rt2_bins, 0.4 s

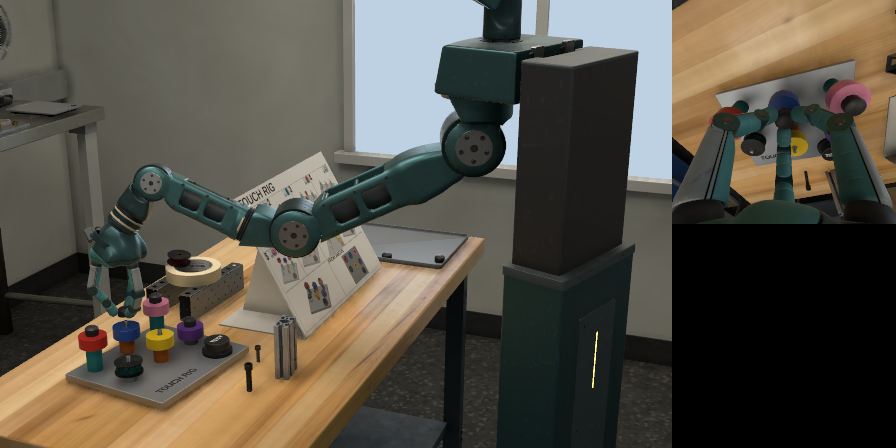R 549 409 102, 0 0 -100, -51 -86 0, 19, tips 0 -17 151, 16 9 151, -15 9 152. Base. Camera -832 1318 780, 65 -69 -31, -73 -68 -1

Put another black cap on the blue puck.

0 127 129 117 128 128 128 248 128 123 131 134 132 132 122 133 132 128 128 128
